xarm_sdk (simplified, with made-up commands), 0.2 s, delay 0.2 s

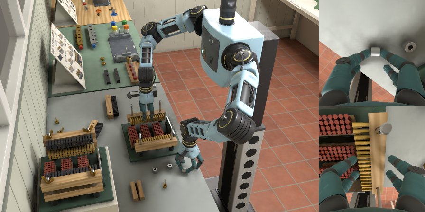R 378 -97 88, 1 1 -100, -4 -100 -1, 61, tips 19 -37 131, 19 40 131, -19 40 131, -19 -36 131. L 268 233 21, 0 0 -100, 71 -71 0, 17, tips 19 24 131, 19 -10 131, -19 -33 131, -19 34 131. Base. Camera 632 1227 1115, -19 -78 -59, -97 24 -1
right.set_servo_cartesian([378.2, -96.9, 88.1, -179.6, -0.8, -2.4])
right.set_gripper_position(463)
right.move_thumb(18.5, -36.9, 130.7)
right.move_index(18.6, 40.1, 131.0)
right.move_middle(-18.6, 40.2, 131.1)
right.move_ring(-18.6, -36.5, 130.9)
left.set_servo_cartesian([268.2, 232.7, 21.0, 180.0, -0.2, 45.2])
left.set_gripper_position(131)
left.move_thumb(18.6, 23.5, 130.8)
left.move_index(18.6, -9.9, 131.3)
left.move_middle(-18.6, -33.3, 131.3)
left.move_ring(-18.6, 34.4, 131.1)
base.move(0.0, 0.0, 0.0)

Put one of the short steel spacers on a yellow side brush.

right.set_servo_cartesian([352.5, -188.5, 116.5, -179.8, -12.0, -32.4])
right.set_gripper_position(546)
right.move_thumb(18.5, -43.9, 130.7)
right.move_index(18.6, 44.4, 131.1)
right.move_middle(-18.6, 43.9, 131.1)
right.move_ring(-18.6, -44.2, 131.0)
left.set_servo_cartesian([275.9, 232.4, 48.1, 179.9, -0.1, 18.2])
left.set_gripper_position(257)
left.move_thumb(18.6, 25.7, 130.8)
left.move_index(18.6, -25.6, 131.3)
left.move_middle(-18.6, -25.8, 131.3)
left.move_ring(-18.6, 25.8, 131.2)
